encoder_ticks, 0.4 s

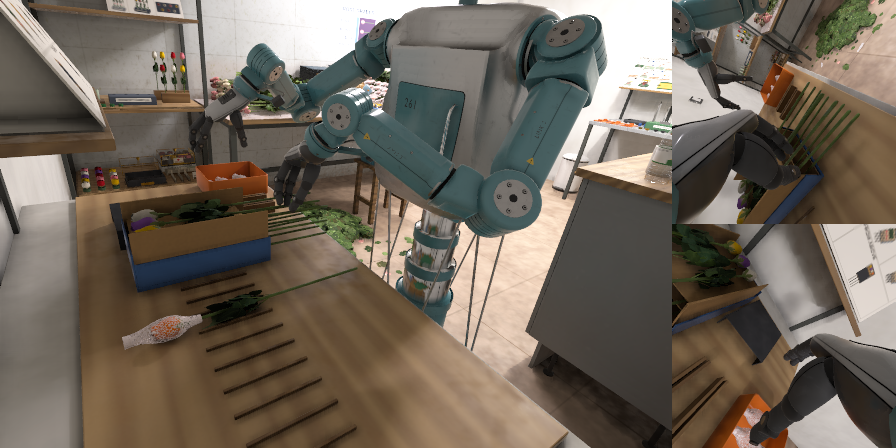R joints 40 42 -31 118 22 -98 29, 502 -303 980, 0 -29 -96, 100 1 0, 96, tips 15 -13 123, 21 104 125, 4 107 126. L joints 44 16 -45 105 49 -77 -39, 463 0 937, 32 0 -95, -1 100 0, 19, tips 15 -30 124, 21 -64 126, 4 -64 125. Torso joints 337. Base. Camera 767 604 1219, -51 -74 -43, -84 54 7
2499,2527,1698,3393,2302,933,2381,96,15,-13,123,21,104,125,4,107,126,2547,2234,1531,3248,2606,1167,1608,19,15,-30,124,21,-64,126,4,-64,125,337,0,0,2048

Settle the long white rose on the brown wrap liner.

2608,2349,1626,3232,2249,940,2395,96,15,-13,123,21,106,125,4,107,126,2539,2343,1615,3182,2781,1138,1511,21,15,-28,124,21,-64,126,4,-65,125,337,0,0,2048
